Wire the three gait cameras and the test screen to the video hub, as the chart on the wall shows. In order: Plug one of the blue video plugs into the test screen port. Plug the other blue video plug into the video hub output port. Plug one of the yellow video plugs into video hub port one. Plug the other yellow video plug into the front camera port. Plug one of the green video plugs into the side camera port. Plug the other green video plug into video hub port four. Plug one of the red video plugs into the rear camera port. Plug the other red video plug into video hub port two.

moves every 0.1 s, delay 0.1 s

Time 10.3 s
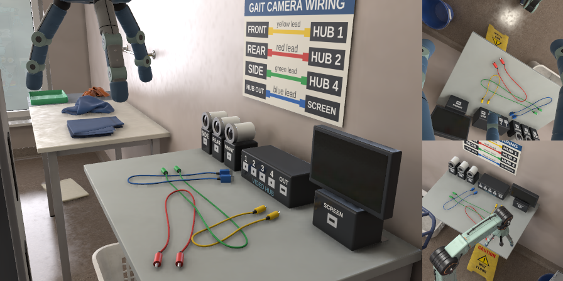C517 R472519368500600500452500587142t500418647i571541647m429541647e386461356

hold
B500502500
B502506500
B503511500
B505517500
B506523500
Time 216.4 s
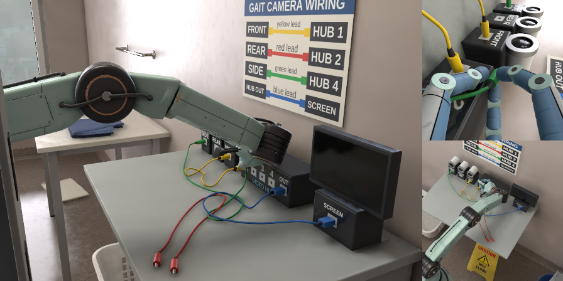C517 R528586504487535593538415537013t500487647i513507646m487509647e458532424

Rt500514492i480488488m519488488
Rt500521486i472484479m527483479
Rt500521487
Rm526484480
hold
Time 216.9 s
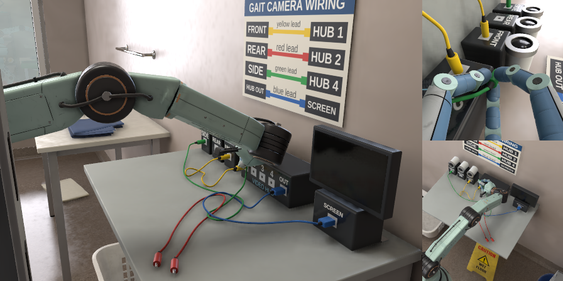C517 R528586504487535593538415537008t500490645i510505645m489508645e458532425

Rt500519488
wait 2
R500499499
R498498498
R497496498
R496494497500500501500
R496495494501503502500
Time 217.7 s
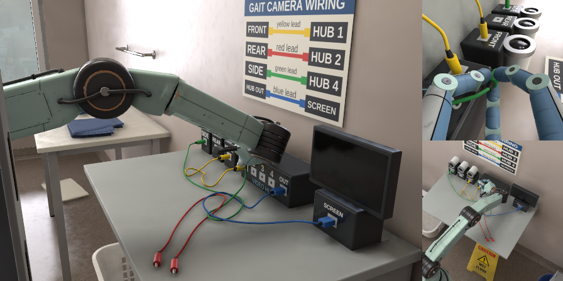C517 R526584503487535593539416537007t500490645i510504645m488507645e457530424

R496494490501506503500
R497495487501509504500
R499495486502512505500
R500497486502513506500
R500498485502514506500
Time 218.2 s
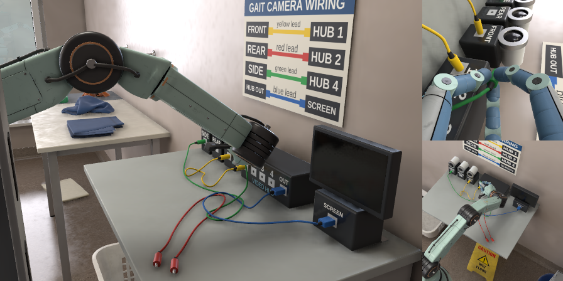C517 R526582497502531595552418526007t500490645i510504645m488507645e453516421

R500499485502514506500
R499499486502514506500
R499500486502514505500
R499501487502513504500
R498502488502512504500
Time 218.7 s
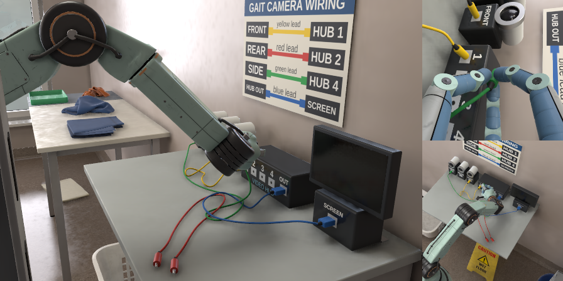C517 R526581489523528593564423507007t500490645i510504645m488507645e448506418

R497502489502512504500
R498502490503512503500
R498504491503513503500
R499505491503513503500
R499505491502513503500
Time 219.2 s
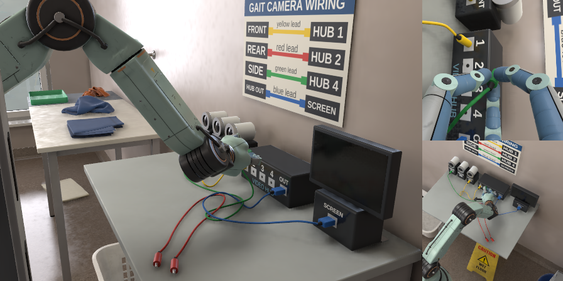C517 R526583483543526587568428488007t500490645i510504645m489507645e444500418

R499505491503513502500
R499505491503513502500
R501507491503512502500
R501508491502512502500
R502509491502512502500
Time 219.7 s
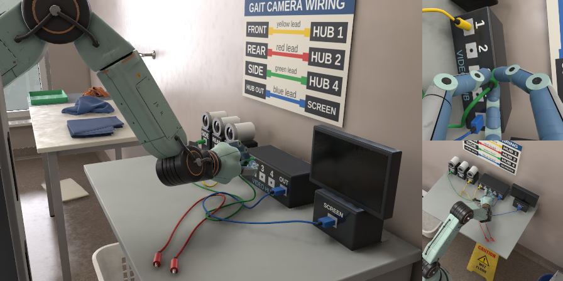C517 R527586478561524575566432468007t500490645i510504645m489507645e442498420

R502509491503511501500
R504511491503511501500
R505514492502512501500
R506517494502511501500
R507519495502510501500
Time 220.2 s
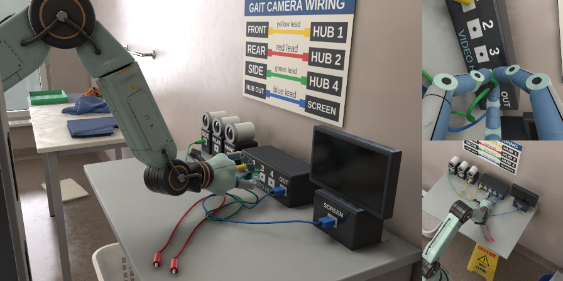C517 R529593473575522562559435452007t500490645i510504645m489508645e444502423

R508517497502507501500
R507512500
R505508501
R503504502
R502502501
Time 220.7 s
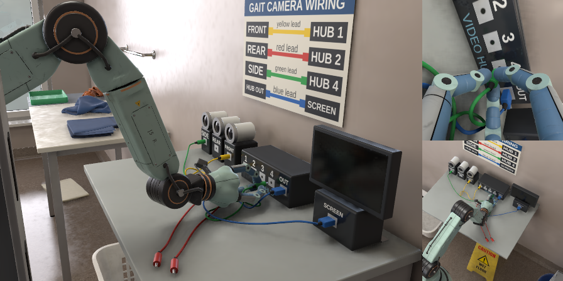C517 R533599473578522558557436448007t500490645i510504645m489508645e446507426

hold
R500500500
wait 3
R500500500500501500500
R500499500500502500500
R501499501499504501500
